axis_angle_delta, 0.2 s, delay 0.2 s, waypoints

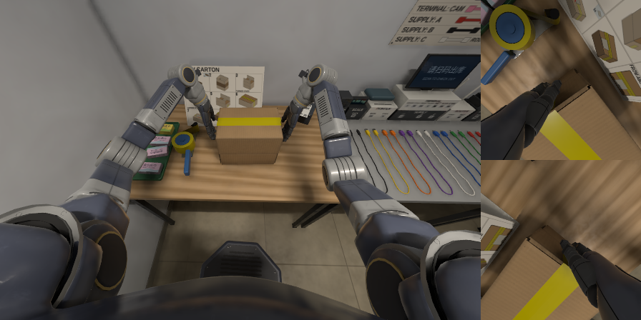R 617 -90 964, -6 88 -47, 3 -47 -88, 29, tips 56 104 74, 27 143 97, 4 153 102, -18 145 97, -40 123 85. L 617 90 964, 5 -88 -47, 4 -47 88, 29, tips 55 -104 74, 26 -143 97, 4 -153 102, -18 -145 97, -40 -123 85. Base. Head 3 56. Camera 106 4 1435, 55 3 -83, 6 -100 0

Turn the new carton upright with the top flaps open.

right position: 0.9 1.7 0.0; rotation: -0.37 -0.26 -0.89 0.3; gripper: 2.8; thumb: -0.1 0.0 0.1; middle: 0.0 0.0 -0.1; ring: 0.0 0.0 0.0; little: 0.0 0.0 -0.1
left position: 0.1 -1.4 0.0; rotation: 0.04 -0.10 -0.99 0.5; gripper: 2.9; thumb: 0.1 0.0 0.0; index: 0.0 0.0 0.0; middle: 0.0 0.0 0.0
base: 0.0 0.0 0.0
head: 0.6 -0.7
